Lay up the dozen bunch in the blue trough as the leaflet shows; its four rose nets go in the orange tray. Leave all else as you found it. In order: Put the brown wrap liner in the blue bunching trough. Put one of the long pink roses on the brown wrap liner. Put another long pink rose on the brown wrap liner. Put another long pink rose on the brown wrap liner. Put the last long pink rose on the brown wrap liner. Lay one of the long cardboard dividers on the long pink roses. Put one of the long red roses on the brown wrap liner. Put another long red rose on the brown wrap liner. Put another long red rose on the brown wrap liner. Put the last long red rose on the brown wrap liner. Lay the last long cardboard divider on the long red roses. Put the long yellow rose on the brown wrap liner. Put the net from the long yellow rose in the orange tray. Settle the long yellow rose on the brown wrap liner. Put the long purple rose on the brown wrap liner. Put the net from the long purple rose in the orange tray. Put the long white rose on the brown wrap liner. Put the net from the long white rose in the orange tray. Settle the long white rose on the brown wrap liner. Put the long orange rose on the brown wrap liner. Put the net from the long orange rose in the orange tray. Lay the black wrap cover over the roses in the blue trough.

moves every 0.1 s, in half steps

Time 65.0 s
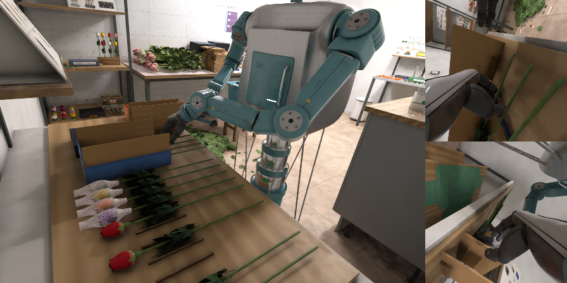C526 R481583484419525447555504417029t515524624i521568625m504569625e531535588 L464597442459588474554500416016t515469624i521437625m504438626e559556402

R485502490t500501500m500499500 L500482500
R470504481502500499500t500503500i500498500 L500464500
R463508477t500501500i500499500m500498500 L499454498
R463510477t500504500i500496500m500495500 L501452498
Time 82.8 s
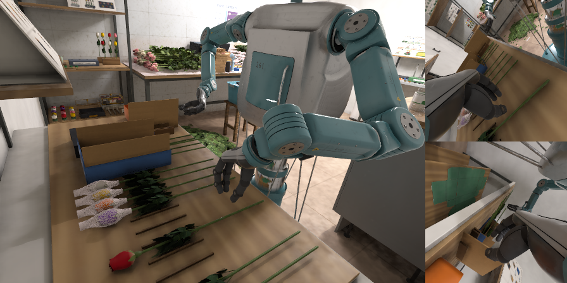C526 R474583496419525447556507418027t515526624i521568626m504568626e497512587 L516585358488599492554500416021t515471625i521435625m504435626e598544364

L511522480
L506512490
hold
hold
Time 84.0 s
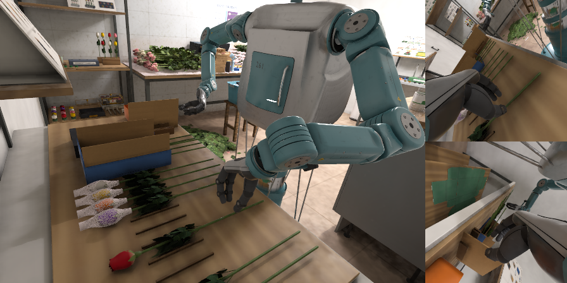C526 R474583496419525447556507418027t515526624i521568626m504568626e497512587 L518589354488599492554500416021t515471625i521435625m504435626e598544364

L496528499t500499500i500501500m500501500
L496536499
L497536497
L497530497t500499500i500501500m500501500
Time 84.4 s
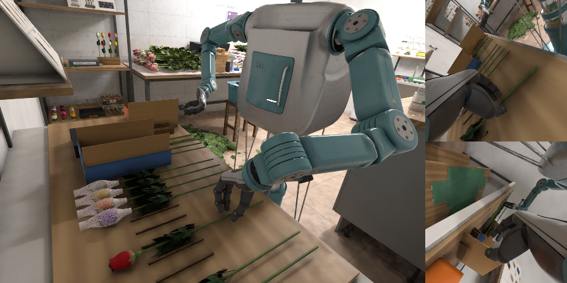C526 R474583496419525447556507417027t515526624i521568626m504568626e497512587 L517596354489599492554500416020t515470625i521436625m504436626e596546365

L498520499t500497500i500503500m500503500
L498510499t500494500i500505500m500506500
L500506500i500505500
L500502500t500495500i500506500m500506500
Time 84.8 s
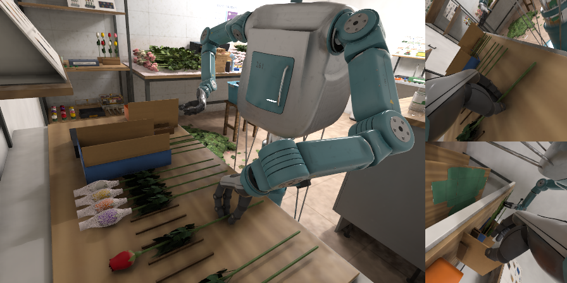C526 R474583496419525447556507418027t515526624i521568626m504568626e497512587 L517598354489599492554500416009t515465625i521441626m504441626e595547366

L500502500t500495500i500506500m500506500
Lt500495500i500506500m500506500
Lt500495500i500506500m500506500
Lt500497499i500503499m500502499
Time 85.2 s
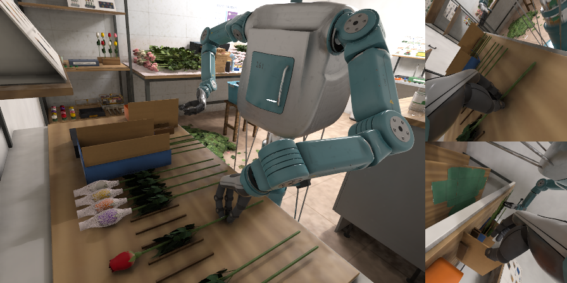C526 R474583496419525447556507418027t515526624i521568626m504568626e497512587 L517598354488599492554500416000t515461625i521446626m504447627e595547366

Lt501489496i499506497m500504497
L502500499t502482492i499510495m500505496
L500482500495500505500t502484493
L500462500491500515500t501489496i499507497
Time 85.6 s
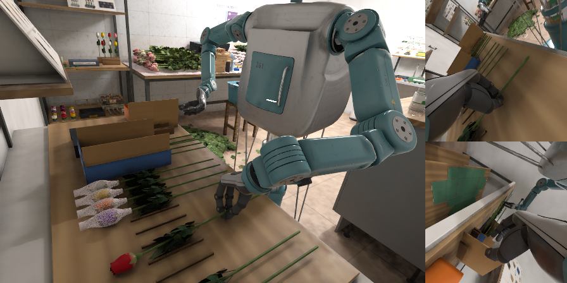C526 R474583496419525447556507417027t515526624i521568626m504568626e497512587 L517597354487599491554499416000t515455622i521449625m504449624e596547366

L500444500486500524500t501495498i499505498m500502500
L499434502483500529500t501496499i499505498m500501500
L496430501480502532500t502495498
L493434498480502532500t502493497i500507497m501502499
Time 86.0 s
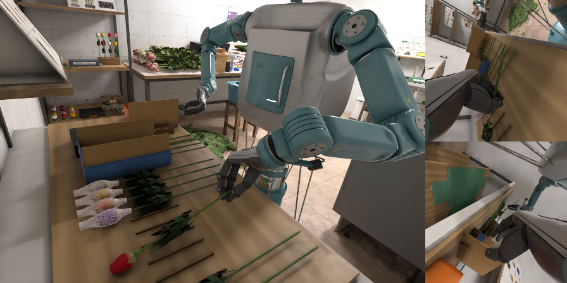C526 R474583496419525447556507418027t515526624i521568626m504568626e497512587 L516582353465591477554499416000t514456623i521448625m504450624e607545365

L491442496480502532500t502494498i500505498m501501499
L491448498480502534500t502495499m500501500
L494452502480502534500
L498454507480500534500e539512521
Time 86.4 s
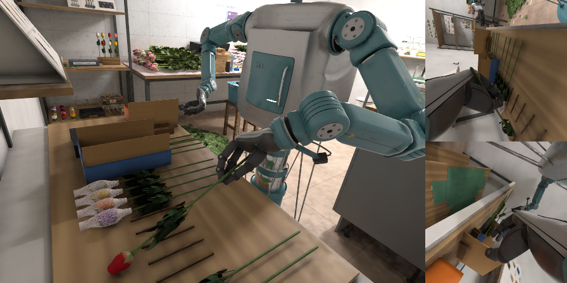C526 R474583496419525447556507418027t515526624i521568626m504568626e497512587 L513570353445575464553499415000t515456623i522448625m504449625e616545367

L497458528483500529500
L491464554486500524500
L476470575490500517500
L461476587494500510500
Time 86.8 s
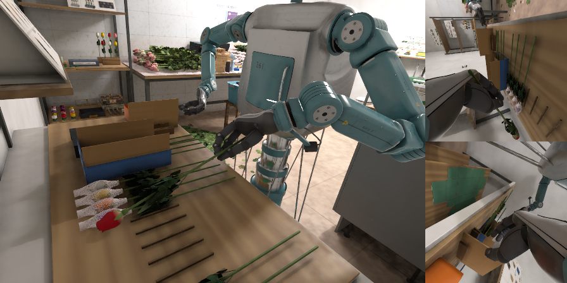C526 R474583496419525447556507417027t515526624i521568626m504568626e496512587 L509562365434562457554499416000t515456623i522448625m504449625e620549372

L452478593497500505500e446540529
L449478598497500505500e435544536
L450480600e428542540
L450482600499502504500e425540545
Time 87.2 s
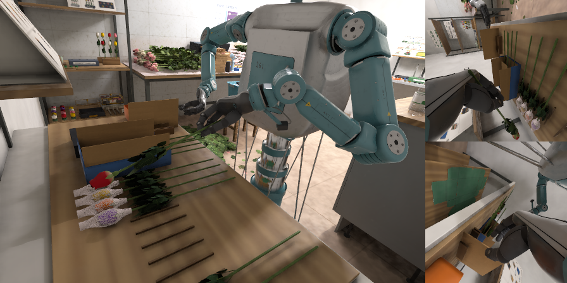C526 R474583496419525447556507417027t515526624i521568626m504568626e497512587 L498558385432559456554499416000t515456623i522448625m504449625e607558379

L449484596497502505500e423536551
L448484594497500505500e422528556
L449484596e423522560
L451486596499500502500e426516563
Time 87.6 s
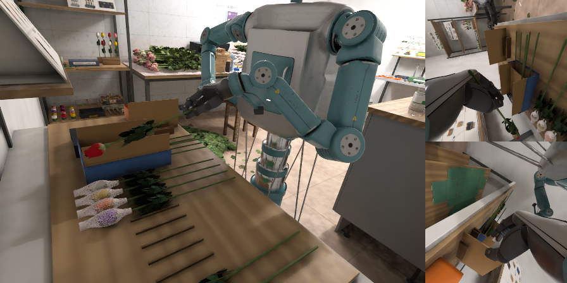C526 R474583496419525447556507417027t515526624i521568626m504568626e497512587 L487554405431557455554499416000t515456623i522448625m504449625e590564390

L451488596e430504547
L452490591501502502500e431490520
L455492582t501493498i499506498e436480500
L461496570t502491497i499507498m501503499e441476497
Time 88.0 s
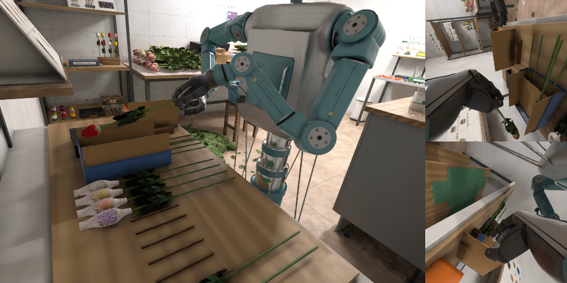C526 R474583496419525447556507417027t515526624i521568626m504568626e497512587 L476552424430556455554500416000t515456623i521448625m504449625e575563396

L470500551t502490496i499509497m501503498e455478493
L482502534t502488495i499510496m500504498e470482489
L492502517t502490496i499509496m500503498e485488491
Lt501495498i499506498m500502499
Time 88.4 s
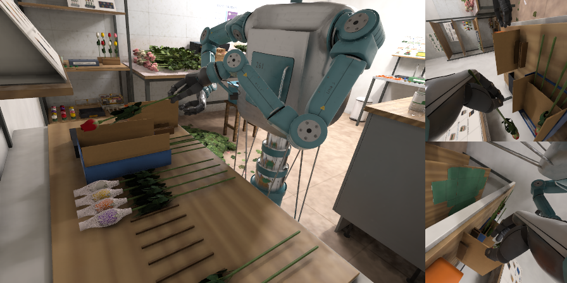C526 R474583496419525447556507417027t515526624i521568626m504568626e496512587 L473553430430556456553500415000t515456623i522449625m504450625e568559395

hold
hold
hold
L506524498500504500500
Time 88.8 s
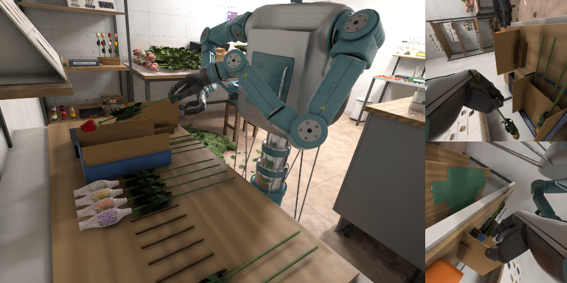C526 R474583496419525447556507417027t515526624i521568626m504568626e497512587 L473553430430556456553500415000t514456623i522449625m504450625e568559395

L510550497498508501500
L505570497
L497580497500502500500
L495576497503500497500
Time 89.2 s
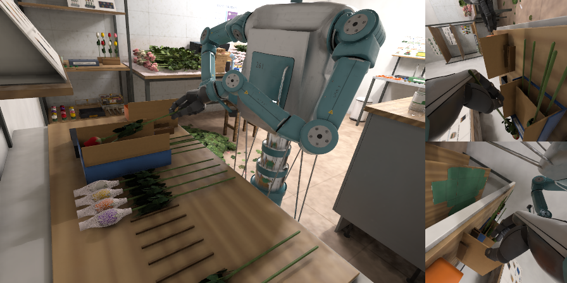C526 R474583496419525447556507417027t515526624i521568626m504568626e497512587 L473568429429556458550499414000t514456623i522449625m504450625e575562393

L498564499506500492500
L502552499509498481500
L506544500515498471500
L506540500520498468500
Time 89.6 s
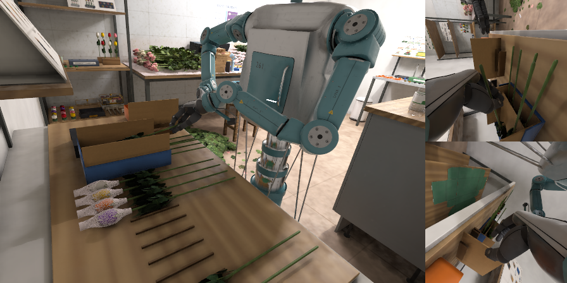C526 R474583496419525447556507417027t515526624i521568626m504568626e497512587 L474580430439570463551500414000t514456623i522449625m504450625e576562394

L504540501520496468500
L502534499517496471500
L501530498514498474500
L501524496511498480500
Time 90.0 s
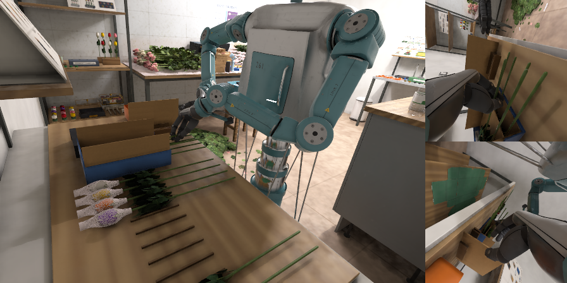C526 R474583496419525447556507417027t515526624i521568626m504568626e497512587 L476588430456585471553499415000t514456623i522449625m504450624e571560394

L499516496507498488500
L500508500504500493500t501498499i499501499m500498500
L501502502501500498500t501506501i500494500m500492501
Lt501512501i500489500m500490500
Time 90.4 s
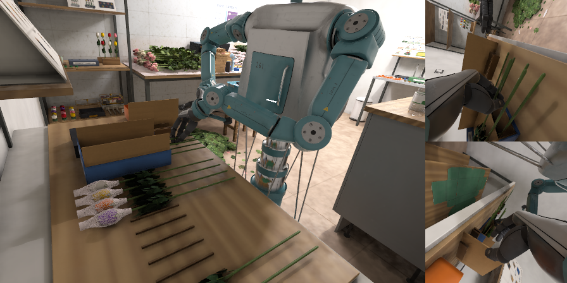C526 R474583496419525447556507417027t515526624i521568626m504568626e497512587 L476589430459588474554499416000t515459624i521446625m504445625e570560394

Lm500490500
Lm500494500
hold
hold
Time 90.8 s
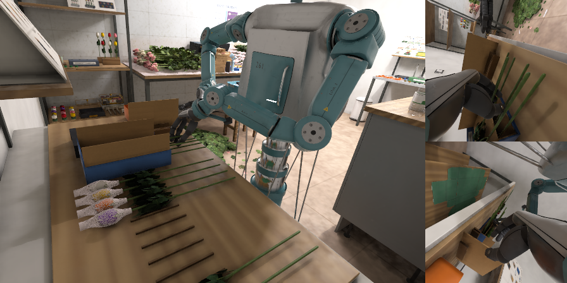C526 R474583496419525447556507417027t515526624i521568626m504568626e497512587 L476589430459587474554499416016t515468624i522438625m504438625e570560394

L499478498t500501500
L502454493
L512442474501500498500
L527448452503500495500
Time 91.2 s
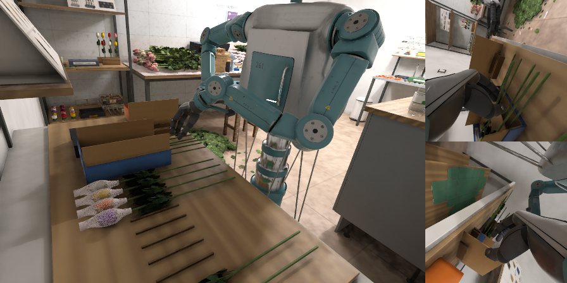C526 R474583496419525447556506418027t515526624i521568626m504568626e497512587 L478580426460588474554499416017t515469624i522437625m504437625e569558391

L539470430505500495500e533490454
L548492415504498493500
L551504410506498490500
L550506408506498490500t500501500i500499500m500499500
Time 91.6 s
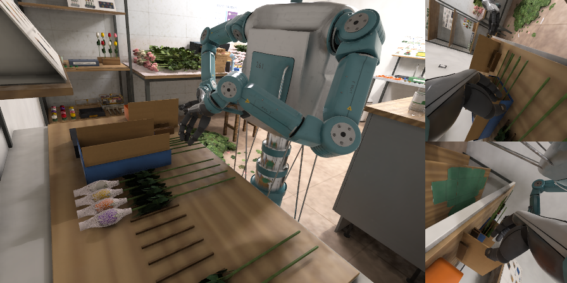C526 R474583496419525447556507418027t515526624i521568626m504568626e497512587 L488578408465591477554500416017t515469624i522437625m504437625e579555380

L550506406506500490500
L550504406506500490500
L550502406506498490500
L550502408504498491500t500501500
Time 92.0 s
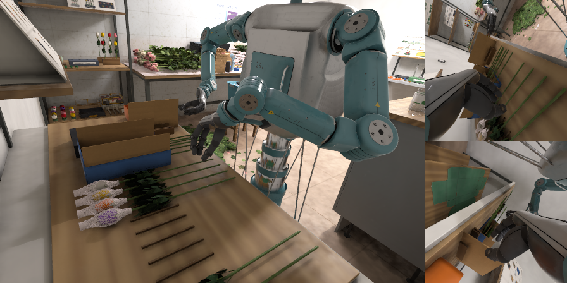C526 R474583496419525447556506418027t515526624i521568626m504568626e497512587 L500579389471594481555500416018t515470624i522436626m504436625e591550370

L552504408504498491500
L552504406506498492500i500499500m500499500e545476476
L550504406506498492500
L551506410506500490500
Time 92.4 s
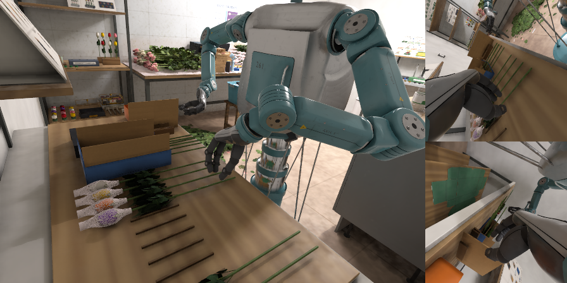C526 R474583496419525447556507418027t515526624i521568626m504568626e497512587 L511580369477596485556500417020t515471624i522436626m504436625e601545364

L549504411504500491500
L549504411504498491500
L551504410504498491500
L551504410504498491500t500501500m500499500
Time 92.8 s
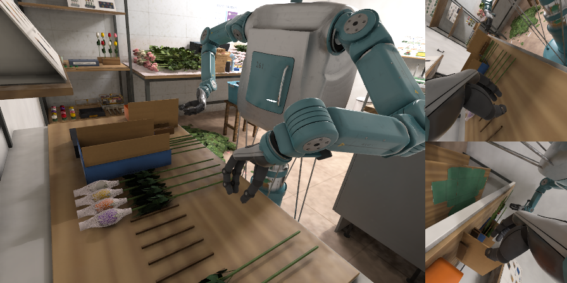C526 R474583496419525447556507418027t515526624i521568626m504568626e497512587 L521580353483598488556500417020t515471624i522436626m504436625e606539360

L551504410506498490500
L549506413506500490500
L541518427502500493500
L531532444
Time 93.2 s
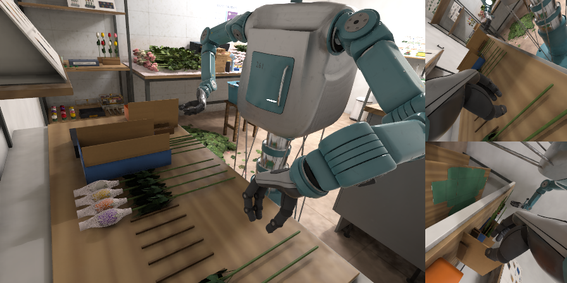C526 R474583496419525447556507418027t515526624i521568626m504568626e497512587 L533583334488599492557500418021t515471624i522436626m504435625e605535357

L519534464
L511526479499500498500
L506514490
hold
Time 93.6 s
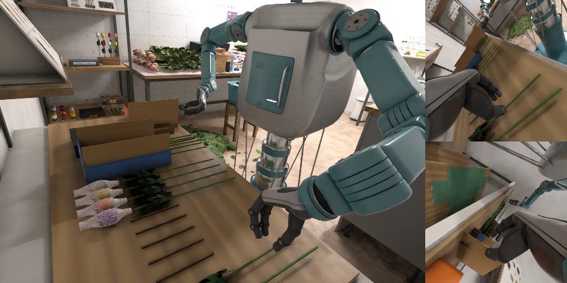C526 R474583496419525447556507417027t515526624i521568626m504568626e497512587 L535588330489599492556500417021t515471624i522436626m504435625e603535357

L500500500
hold
L500502500
L498514499
L495530495t500499500m500501500
L492536494501498502500t500496499i499503499
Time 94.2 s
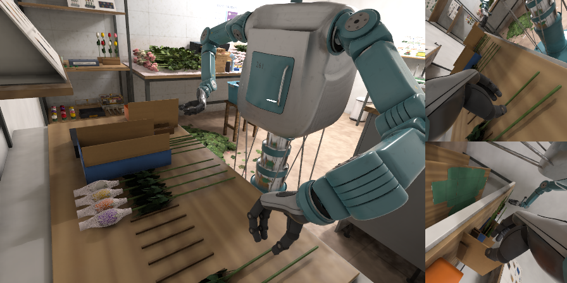C526 R474583496419525447556507417027t515526624i521568626m504568626e497512587 L535591329489599492557499418021t515471624i522436626m504435625e601536358

L492536494t500498500i499501500
L495530495t500497500i500503500
L498522499t501493498i500505498m500502499
L500512500t500497500i500504500m500504500
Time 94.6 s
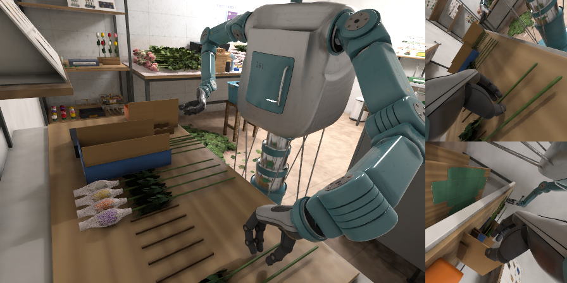C526 R474583496419525447556507417027t515526624i521568626m504568626e497512587 L533597328488599492557500418015t516467624i521439625m504436625e598538359

Lt500498501i500503501
L500502500i500501501m500503501
L500502500t499498500i500505500m500504500
L500502500t500495500i500506500m500505500
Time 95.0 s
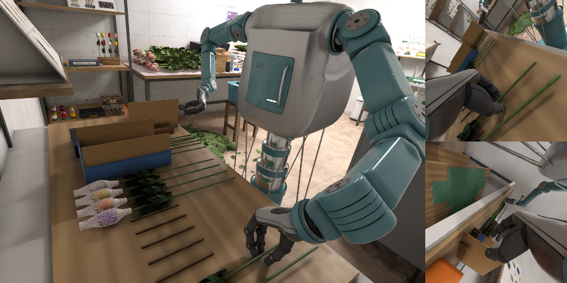C526 R474583496419525447556507418027t515526624i521568626m504568626e497512587 L533598328488599492557500418009t515465624i521443625m504440625e597538359

Lm500505500
Lt500496500i500505500m500505500
Lt500495500m500505500
Lt500498499i500503499m500501500
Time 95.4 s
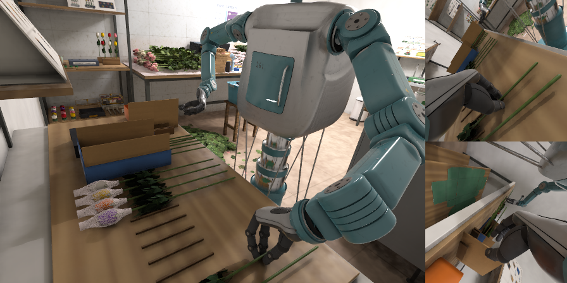C526 R474583496419525447556507418027t515526624i521568626m504568626e497512587 L533598328488599492557500418000t515462625i521447626m504446626e597538359

L500498500t501490496i499507497m500502498
L500482500495500505500t502483493i499511495m500504497
L499462502490502515500t502480492i499513494m500505497
L499442502483502523500
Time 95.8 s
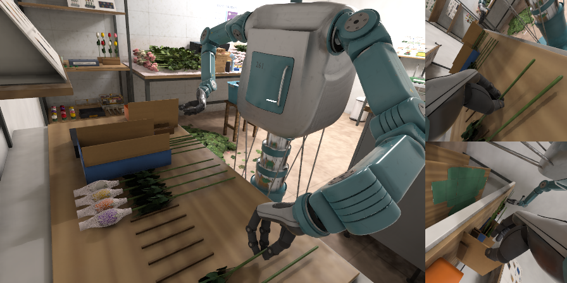C526 R474583496419525447556506418027t515526624i521568626m504568626e497512587 L533594328484598488557500418000t515459624i521450625m504446625e602538359

L496430501481502530500t502483493m501506497
L494428500480502532500t503489496i498509496m500502499
L494434500478502533500t503488495i498510496m500503499
L491440498478502535500t504486494i498511495
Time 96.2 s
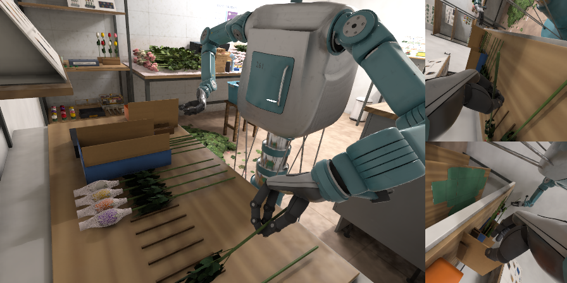C526 R474583496419525447556507418027t515526624i521568626m504568626e497512587 L531580328463589473556499417000t513455622i522450625m504448624e616536360

L491444498480502534500i498512495
L497448503480500534500m501504498
L503452510480500532500
L495460535482500527500e548504525
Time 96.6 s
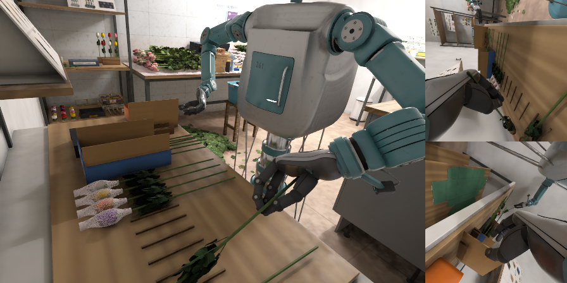C526 R474583496419525447556507418027t515526624i521568626m504568626e497512587 L529568328443572461556499417000t513455622i521450625m504448624e627536364

L481468563485502523500t503492497i499509496m500502499e537508523
L465478586491502515500t503496499i500506498m499500500
L453486595496502507500t503496499
L447488597497502505500
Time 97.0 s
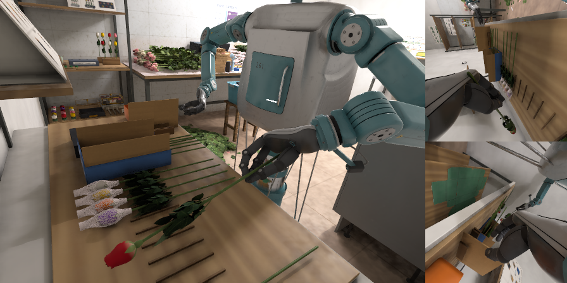C526 R474583496419525447556506417027t515526624i521568626m504568626e497512587 L524562342435563456556499417000t513456623i521450625m504448624e631538367

L446488595t503494498
L448488594t503495499m501501500
L451486596499502504500t503493497i499507497e451546517
L449486596t503495499i499505498e441556526
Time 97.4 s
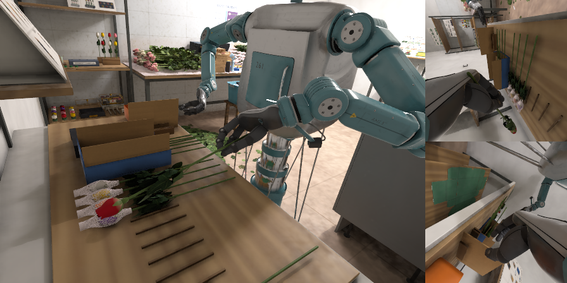C526 R474583496419525447556507417027t515526624i521568626m504568626e496512587 L512560362434561456555499416000t513457623i521450625m504448624e623544368

L447488597t503494498i499506497e430556531
L447490597499502502500e425552536
L449490596497502505500i499506498e422548543
L449486596e420544548
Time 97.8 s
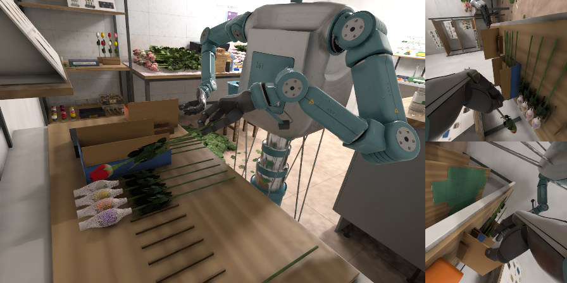C526 R474583496419525447556507417027t515526624i521568626m504568626e497512587 L500557382432559456554499416000t513456623i521450625m504448625e607556376

L447484597e414538552
L445486599499502502500m500502499e414532558
L445490599e418526565
L447492599e423520568
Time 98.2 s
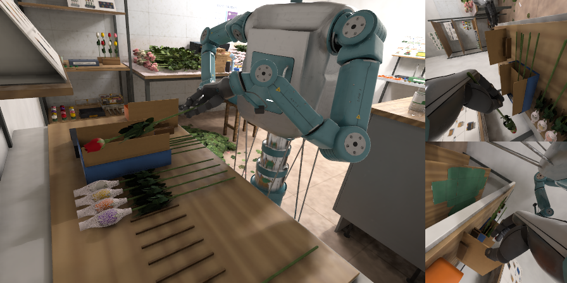C526 R474583496419525447556507417027t515526624i521568626m504568626e497512587 L487554406431557455554499416000t513456623i521450626m504448625e588563388

L447494597t503493498i499507497e427506552
L446498595t503491497i499508497m500503499e426490526
L448500592t503489496i499509496e427476507
L455500582501502502500t504487495i499511495m500504498e435476511
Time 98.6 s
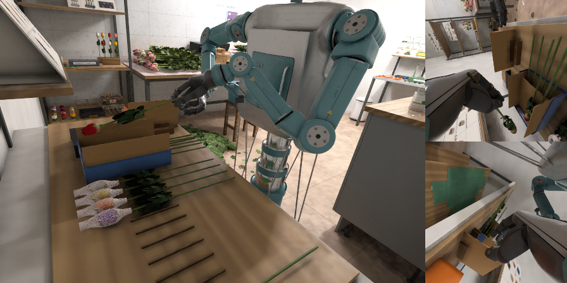C526 R474583496419525447556507417027t515526624i521568626m504568626e497512587 L475553426431557455554499416000t513456623i521450625m504448625e572561396

L463498570t504485494i499512495e449486526
L472500551t505484493i499513494m501505497e466494530
L480500532
L490500515500500500500t503491497i497508497m500503499
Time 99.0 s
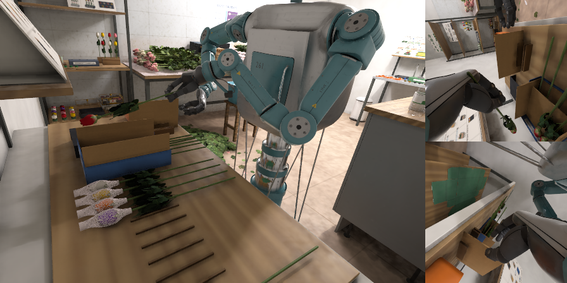C526 R474583496419525447556506417027t515526624i521568626m504568626e497512587 L469553437430556456553499415000t514454623i524454624m504448624e563559401

Lt502496499i496501499m500502499
hold
Lm500503499
L502504499i499503499
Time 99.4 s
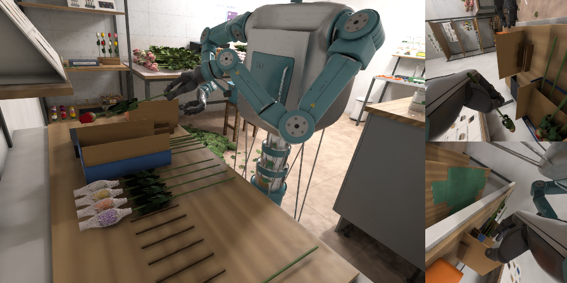C526 R474583496419525447556507417027t515526624i521568626m504568626e497512587 L468553438430556456553499415000t512455623i521454624m504447625e563559401

L507520496501496502500i499503499
L511540493499492502500
L506562492499492502500
L498576492t505494498
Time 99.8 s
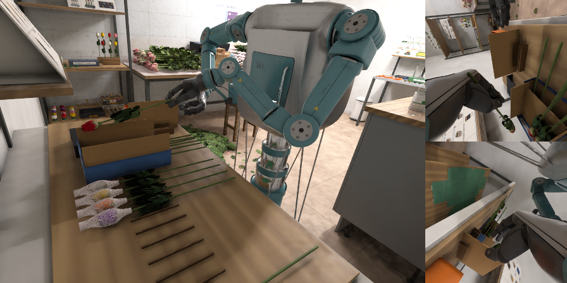C526 R474583496419525447556507418027t515526624i521568626m504568626e497512587 L469559437431556453556500417000t512455623i521453624m504448625e568562402

L495572495
L495560497501500498500
L499548498508502490500
L501540498512502482500
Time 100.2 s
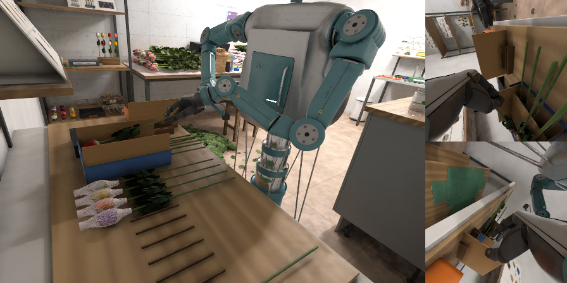C526 R474583496419525447556507417027t515526624i521568626m504568626e497512587 L469575436434559454557500418000t512455623i521453625m504448625e572564403

L503536497516502475500t504494498
L503534497520504472500i500503499
L504532499519504470500
L504532499517504471500
